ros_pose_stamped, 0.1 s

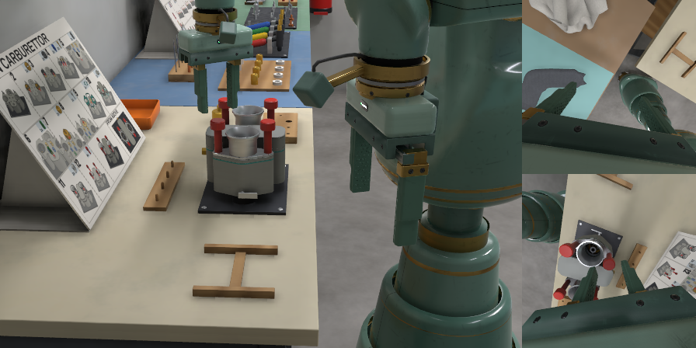R 422 -59 184, 0 0 -100, 96 29 0, 43. L 336 430 222, 0 0 -100, 0 -100 0, 110. Base. Camera 590 1008 529, -20 -89 -40, -98 22 -1
right_pose: {position: {x: 0.4224, y: -0.0591, z: 0.1839}, orientation: {x: 0.597, y: 0.802, z: 0.001, w: 0.000}}
right_gripper: {position: 0.0430}
left_pose: {position: {x: 0.3355, y: 0.4302, z: 0.2220}, orientation: {x: 1.000, y: 0.000, z: 0.000, w: 0.000}}
left_gripper: {position: 0.1100}
base: {forward: 0.0000, left: 0.0000, turn_left: 0.000}

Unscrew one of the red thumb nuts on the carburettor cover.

right_pose: {position: {x: 0.4229, y: -0.0626, z: 0.1786}, orientation: {x: 0.741, y: 0.672, z: 0.001, w: 0.000}}
right_gripper: {position: 0.0405}
left_pose: {position: {x: 0.3353, y: 0.4304, z: 0.2217}, orientation: {x: 1.000, y: 0.000, z: 0.000, w: 0.000}}
